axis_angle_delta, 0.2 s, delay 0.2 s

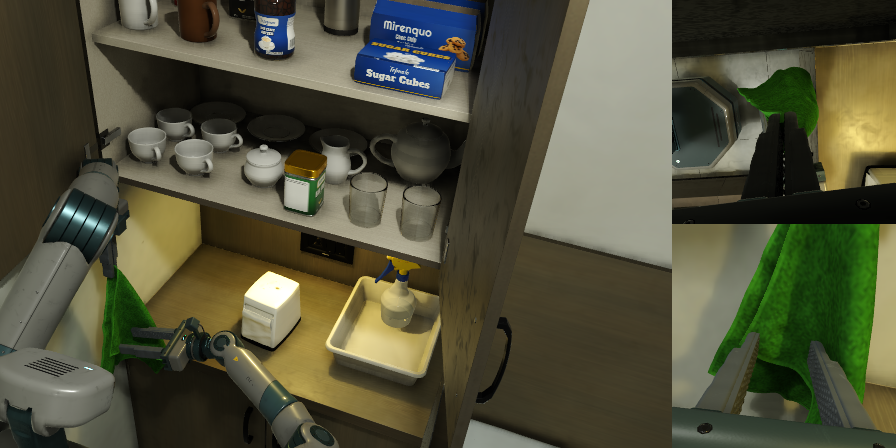R 608 287 101, -10 98 -19, 99 11 0, 50. L 623 329 298, -1 3 -100, 100 7 -1, 3. Camera -364 -516 1313, 78 24 -57, 34 -94 7

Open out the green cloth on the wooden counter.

left position: 0.0 0.0 0.0; rotation: -0.15 -0.52 0.84 0.1; gripper: 0.4
